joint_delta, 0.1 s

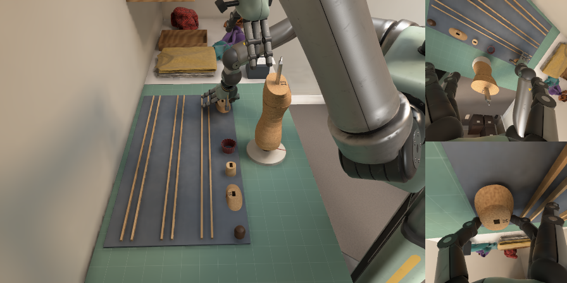R joints 93 12 -123 69 -67 -18 107, 705 -209 839, 40 -36 -84, 73 69 5, 50, tips 0 -35 145, 23 90 139, 0 32 146, -23 90 140. L joints 153 21 -111 106 -70 44 -32, 469 56 1258, 23 -8 -97, 85 -47 24, 126, tips 0 76 145, 23 -102 130, 0 -74 147, -23 -102 129. Torso joints 721. Base. Camera 85 694 1575, 45 -59 -67, -80 -60 0

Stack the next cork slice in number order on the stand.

R525510515522475506503485t500517496i500499500m500475493r500499501 Lt500500500i500500500r500500501 B500500500
